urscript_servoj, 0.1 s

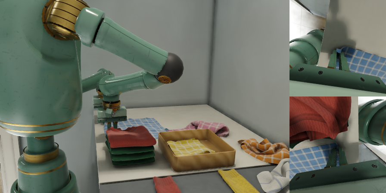R joints 67 32 -115 125 70 -87 63, 249 -107 814, 2 3 -100, -92 38 -1, 9. L joints 7 1 -33 110 53 -144 -23, 327 93 814, 4 8 -100, 93 -36 1, 9. Torso joints 380. Base. Camera -233 -977 1222, 58 78 -24, 81 -59 1
servoj([1.1759, 0.5508, -2.0127, 2.1730, 1.2169, -1.5132, 1.0993]) # right
rq_move(234) # right
servoj([0.1166, 0.0233, -0.5792, 1.9169, 0.9327, -2.5055, -0.3943]) # left
rq_move(234) # left
set_torso([0.380])
set_base([0.000, 0.000, 0.0000])

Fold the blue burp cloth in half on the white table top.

servoj([1.1777, 0.5568, -2.0109, 2.1658, 1.2170, -1.5045, 1.0846]) # right
rq_move(241) # right
servoj([0.1267, 0.0233, -0.5806, 1.9038, 0.9312, -2.4957, -0.3981]) # left
rq_move(241) # left
set_base([0.000, 0.000, -0.0001])
